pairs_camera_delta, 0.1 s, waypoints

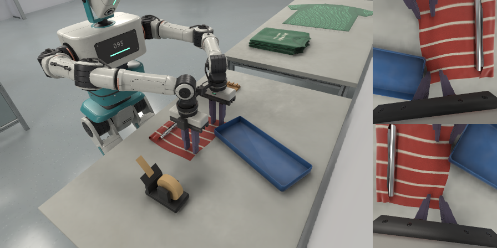R 19 88 905, 8 77 63, 80 33 -51, 28. L 127 -7 1011, 7 78 63, -79 -34 51, 28. Base. Camera 659, -8 -77 -63

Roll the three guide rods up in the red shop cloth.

R: position x=+0 y=+3 z=+2 rotation rx=-0.1 ry=+0.1 rz=+0.4 grip=+1 | L: position x=+1 y=+2 z=+2 rotation rx=+0.2 ry=-0.3 rz=+0.0 | base forward=+0 left=+0 turn_left=+0.0
